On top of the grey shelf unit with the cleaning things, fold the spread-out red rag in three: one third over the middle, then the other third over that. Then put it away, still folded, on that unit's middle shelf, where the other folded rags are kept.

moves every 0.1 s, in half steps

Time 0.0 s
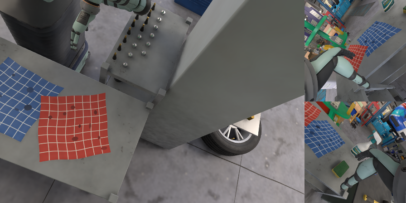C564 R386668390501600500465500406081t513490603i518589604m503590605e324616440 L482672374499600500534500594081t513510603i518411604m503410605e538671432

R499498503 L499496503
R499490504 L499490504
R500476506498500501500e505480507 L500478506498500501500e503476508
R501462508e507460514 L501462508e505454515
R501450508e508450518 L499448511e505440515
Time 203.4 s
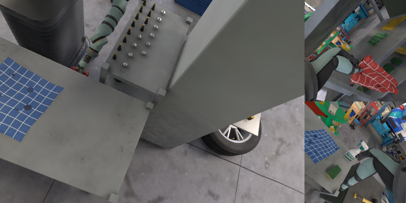C564 R386640391501600501465501406081t513490603i518589604m503590605e329601450 L477768390480596479537527589001t513470606i519457606m503458607e522709483

R499498503e506532498 L501532502e507518489
Re506528498 L499528503e507516489
Re506524498 L499524503e505514490
Re504520499 L499518503e504512492
R499500503e503518497 L499514503e504508492
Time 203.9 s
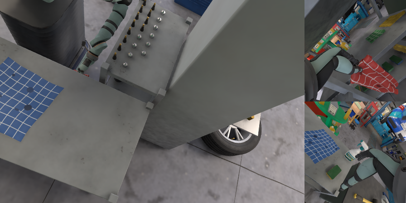C564 R386640390501600501465501406081t513490603i518589604m503590605e330608450 L477777390480596479537527589001t513470606i519457606m503458607e524713480

Re503512497 L498508501e506504492
hold
L501498502
hold
L499498503
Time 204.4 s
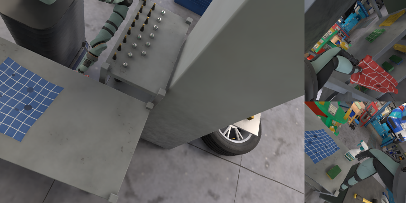C564 R386640391501600500465501406081t513490603i518589604m503590605e330610450 L477778390480596479537528589001t513470606i519457606m503458607e525713479

hold
hold
R499498503
hold
hold
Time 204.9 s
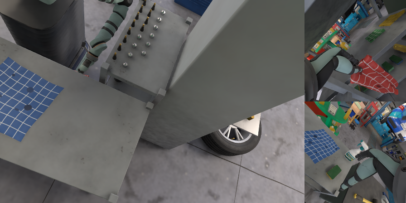C564 R386640390501600501465501406081t513490603i518589604m503590605e330610450 L477778390480596479537527589001t513470606i519457606m503458607e525713479

hold
hold
L484512472496494495500
L469526441493490492500
L463528430492488490500
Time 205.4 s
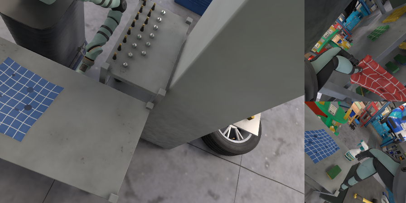C564 R386640391501600501465501406081t513490603i518589604m503590605e330610450 L472782381485596475534529590001t513470606i519457606m503458607e518725478

L466524431492488488500
L466518433492488490500
L465512436493490492500
L468508437494494494500
L470506438
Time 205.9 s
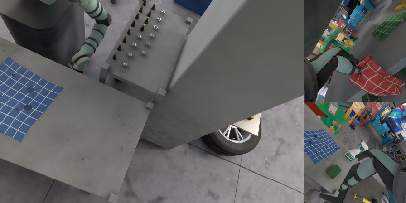C564 R386640391501600501465501406081t513490603i518589604m503590605e330610450 L464787362494595468529532590001t513470606i519457606m503458607e500746467

L471504440496498499500
L471502440
L473502440496500499500
L474502437
L473502435499500498500
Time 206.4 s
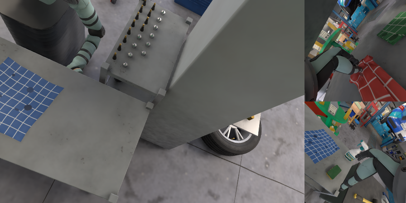C564 R386640390501600501465501406081t513490603i518589604m503590605e330609450 L456789344494594466528534590001t513470606i519457606m503458607e493753450

L475500434
L475500434501498497500
L475500433
L473500433501500497500
L473500433501500497500
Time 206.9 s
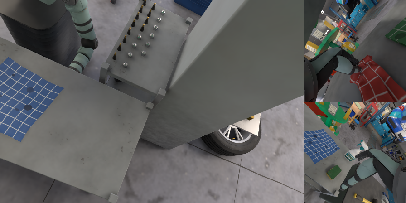C564 R386640390501600501465501406081t513490603i518589604m503590605e330609450 L449790325496594467529532590001t513470606i519457606m503458607e485755431

L474500431
L476500436501498497500
L485498463
L494496489500500500500
L498494501
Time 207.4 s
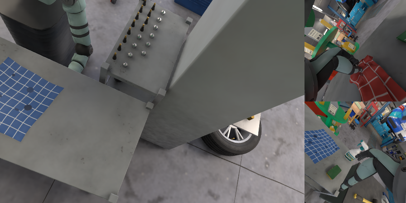C564 R386640390501600501465501406081t513490603i518589604m503590605e330609450 L445791314498595468528531591001t513470606i519457606m503458607e479753418

hold
hold
hold
hold
L497506497
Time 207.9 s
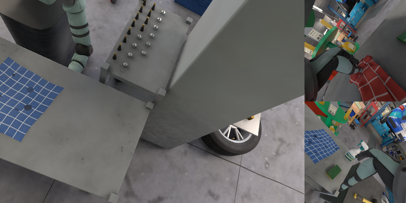C564 R386640390501600501465501406081t513490603i518589604m503590605e330609450 L445791314497595468528531591001t513470606i519457606m503458607e479753418

L495516491
L497520492509500497500
L499518496520502495500
L500516500523502494500
L500514500523502494500
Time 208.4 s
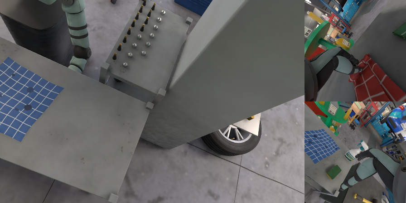C564 R386640390501600501465501406081t513490603i518589604m503590605e330609450 L445797312501598482530517594001t513470606i519457606m503458607e477751412

L500512500523502494500
L498508501523502494500
L499504503
L501502502506500498500
hold
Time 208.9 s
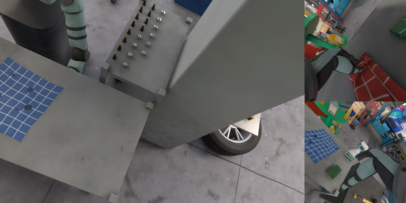C564 R386640391501600501465501406081t513490603i518589604m503590605e330609450 L444799312504600495532504595000t513470606i519457606m503458607e475748405

hold
L499502498502500499500t501481493i498510496
L497502492504500499500t500490496i499502498m501500498
L497502491t500506499i499487501m500487500
L497500491t500517499i500479500m501479499
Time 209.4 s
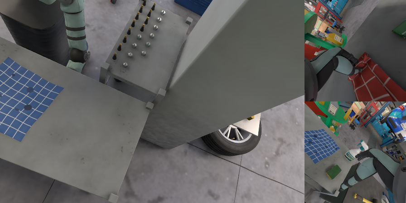C564 R386640391501600501465501406081t513490603i518589604m503590605e330609450 L444799311504600497532501595007t513472605i518452606m503452606e474747403

L497492497t500520499i499476499m501477499
L498482501498500501500t500519499i499479498m501481498
L502468506487500505500t500508499m500490499
L504458511475500507500t500502500i500498500m500497500
L507454521469500509500t500498500i500502501m500501501
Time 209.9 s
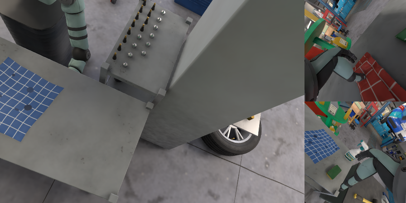C564 R386640390501600501465501406081t513490603i518589604m503590605e330609450 L444792311501599485532514594048t513491604i517430604m504431605e477749407

L508458525472500510500i500503501
L504474518483500506500
L500490506492500503500
hold
hold
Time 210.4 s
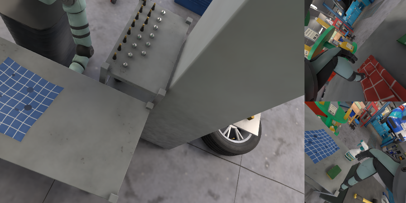C564 R386640390501600501465501406081t513490603i518589604m503590605e330609450 L445788313497597474531525592044t513489604i517432605m504432605e480751415

L521492543496500501500
L541488583493500505500
L550484595491500505500
L552486594491500505500
L548488591493502505500
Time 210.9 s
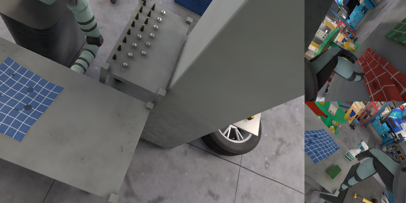C564 R386640391501600501465501406081t513490603i518589604m503590605e330609450 L456786335493595468530533590044t513489604i517432605m504432605e491753435

L549486587
L550484584503500501500
L550484584507500502500
L550484582507502502500e546462571
L549482580506502500500e544456567
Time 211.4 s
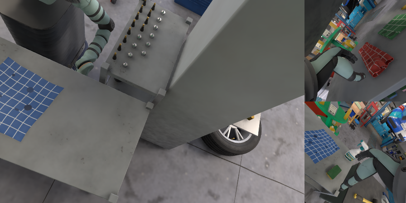C564 R386640390501600501465501406081t513490603i518589604m503590605e330609450 L470782357492595471530530591044t513489604i517432605m504432605e505745458

L548482577508502499500e547448562
L545482569506500500500e544446555
L528488543504500501500e526464533
hold
hold
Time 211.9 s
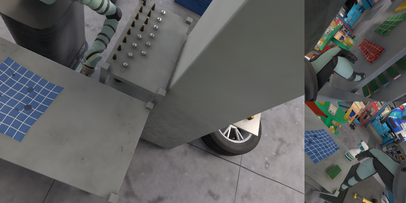C564 R386640391501600501465501406081t513490603i518589604m503590605e330609450 L478780369492597475530526592044t513489604i517432605m504432605e513735470

hold
hold
hold
hold
hold
hold
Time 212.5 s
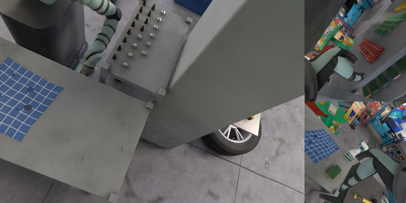C564 R386640390501600501465501406081t513490603i518589604m503590605e330609450 L478780369492597475530526592044t513489604i517432605m504432605e513735469

hold
hold
hold
hold
hold
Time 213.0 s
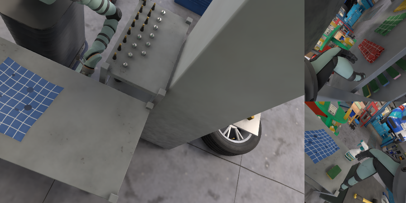C564 R386640390501600501465501406081t513490603i518589604m503590605e330609450 L478780369492597475530526592044t513489604i517432605m504432605e513735469

done
